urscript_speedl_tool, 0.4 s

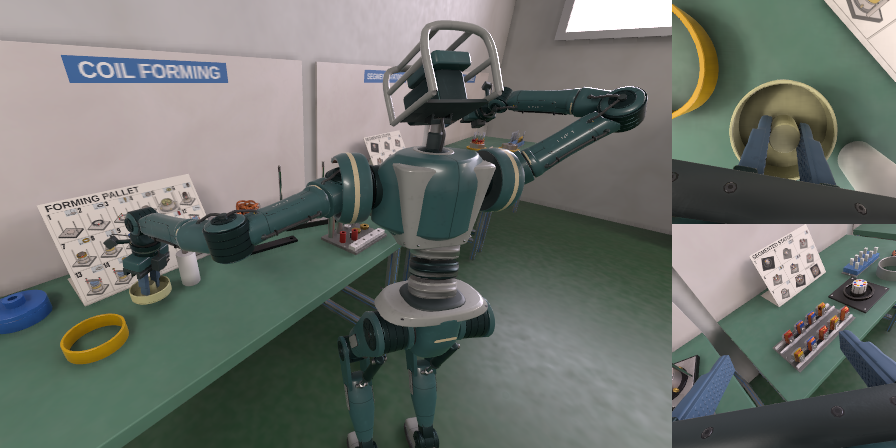R 477 155 1217, -20 47 86, 97 0 23, 110. L -504 537 692, -17 98 4, 19 0 98, 26. Base. Camera 599, 1 43 90, 100 -2 0

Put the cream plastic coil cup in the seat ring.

speedl(in_tool([0.000, 0.000, 0.000, 0.00, 0.00, 0.00]), a=5) # right
rq_move(0) # right
speedl(in_tool([0.025, 0.049, -0.255, -0.02, 0.00, 0.03]), a=5) # left
rq_move(252) # left
set_base([0.000, 0.000, 0.000])
